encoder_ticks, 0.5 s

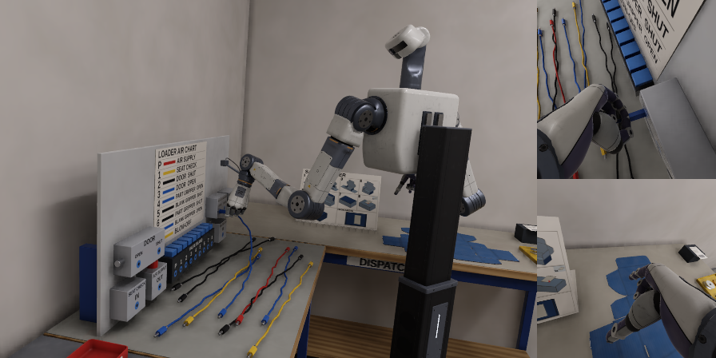R joints -16 23 18 130 -5 -93 83, 391 -460 228, 36 4 -93, 10 -99 0, 72, tips 15 -12 123, 15 105 124, 6 43 74, -10 40 66, -22 39 60. L joints 14 14 8 95 -8 -106 134, 515 417 153, 53 -4 -85, 66 -61 44, 0, tips 18 -42 106, 20 -51 107, 6 -45 62, -10 -43 56, -22 -42 50. Torso joints 937. Base. Camera -927 1199 574, 82 -55 -16, -54 -84 7
1871,2310,2257,3523,1987,990,2994,72,15,-12,123,15,105,124,6,43,74,-10,40,66,-22,39,60,2212,2205,2137,3129,1957,838,3577,0,18,-42,106,20,-51,107,6,-45,62,-10,-43,56,-22,-42,50,937,0,0,2048

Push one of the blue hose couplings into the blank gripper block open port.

1870,2310,2257,3523,1987,990,2994,72,15,-12,123,15,106,124,6,43,74,-10,40,66,-22,39,60,2211,2205,2137,3130,1957,838,3577,15,17,-24,106,17,-70,108,6,-43,70,-10,-41,62,-21,-39,58,937,0,0,2048
